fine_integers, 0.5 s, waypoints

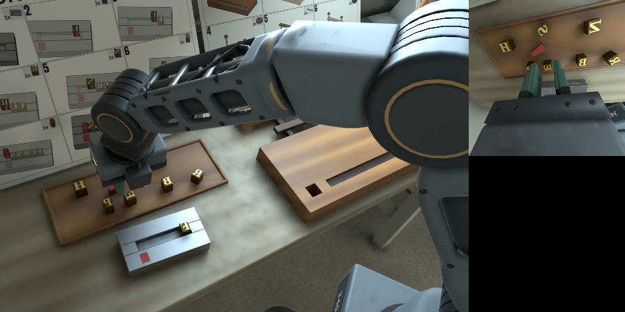R 565 -46 846, 14 -10 -99, -59 -81 -1, 24. Camera 332 273 1389, 14 -63 -76, -91 -39 15
56481,-4612,84567,29291,-9630,2537,2416

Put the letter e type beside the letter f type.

57053,-4721,83287,29608,-8501,2598,2416
